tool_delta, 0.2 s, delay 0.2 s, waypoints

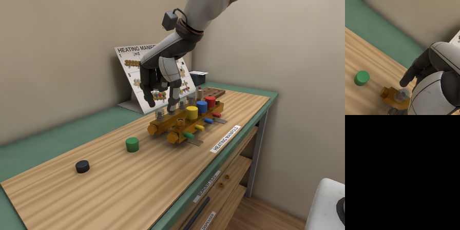R -36 186 499, 1 100 0, -77 1 64, 30, tips 21 31 176, 21 103 178, 9 61 102, -14 57 92, -31 56 82. Base. Camera 321, -1 41 91, 100 2 0

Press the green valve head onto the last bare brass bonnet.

R573536533499501499500t500500500i500500500m500501503r500500501l501500502 B500500500
